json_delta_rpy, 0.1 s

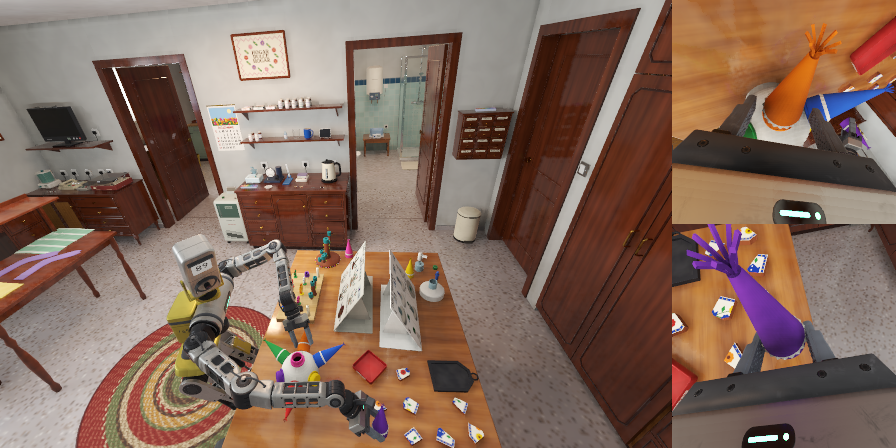R 680 -535 116, 65 -24 -72, -24 -96 11, 52. L 433 -160 105, 24 -59 -77, 82 -31 49, 74. Base. Camera 542 -973 1176, 8 86 -51, 99 -12 -6

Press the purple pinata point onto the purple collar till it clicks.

{"right": {"position": {"x": -7.9, "y": -1.3, "z": 15.4}, "rotation": {"roll": -1.7, "pitch": 1.4, "yaw": 3.3}, "grip": 0.38}, "left": {"position": {"x": -1.0, "y": 11.4, "z": 9.3}, "rotation": {"roll": 1.4, "pitch": -0.1, "yaw": 0.0}}}
